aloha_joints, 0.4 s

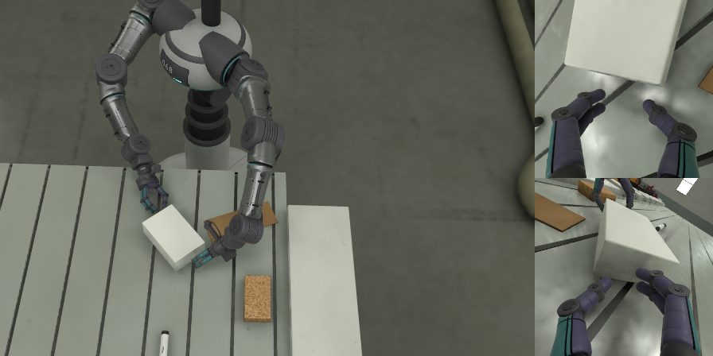R joints 79 -13 72 60 -25 4 -5, 383 240 26, 33 90 -29, 86 -16 48, 22, tips 0 -17 96, 8 16 96, -8 16 96. L joints 122 52 1 52 11 -58 -55, 402 428 30, 44 -38 -81, -89 -6 -45, 35, tips 0 24 96, 8 -22 97, -8 -22 97. Torso joints 194. Camera 880 985 1447, -44 -36 -82, -70 71 7
[2.130, 0.909, 0.024, 0.912, 0.195, -1.018, -0.959, 0.42, 0.000, 0.024, 0.096, 0.008, -0.022, 0.097, -0.008, -0.022, 0.097, 1.385, -0.218, 1.262, 1.039, -0.445, 0.072, -0.087, 0.26, 0.000, -0.017, 0.096, 0.008, 0.016, 0.096, -0.008, 0.016, 0.096, 0.194]

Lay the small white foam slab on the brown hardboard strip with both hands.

[2.153, 0.904, 0.014, 0.950, 0.191, -0.993, -0.954, 0.42, 0.000, 0.024, 0.096, 0.008, -0.022, 0.097, -0.008, -0.023, 0.097, 1.370, -0.246, 1.280, 0.985, -0.457, 0.037, -0.095, 0.27, 0.000, -0.017, 0.096, 0.008, 0.016, 0.096, -0.008, 0.016, 0.096, 0.194]
